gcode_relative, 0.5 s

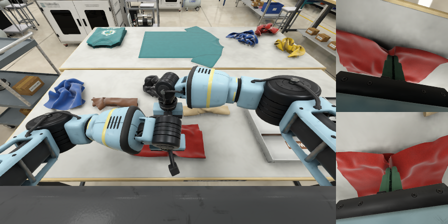R 466 1 862, -17 0 -99, 0 -100 0, 2. L 368 1 865, 21 0 -98, 1 100 0, 2. Base. Head 0 52. Camera 163 0 1358, 62 0 -79, 0 -100 0

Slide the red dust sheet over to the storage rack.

T1 G91 G1 X-9.9 Y0.7 Z-12.4 A0.0 B0.0 C0.0 S19.3
T2 G91 G1 X0.9 Y0.7 Z-9.3 A0.0 B0.0 C0.0 S0.0
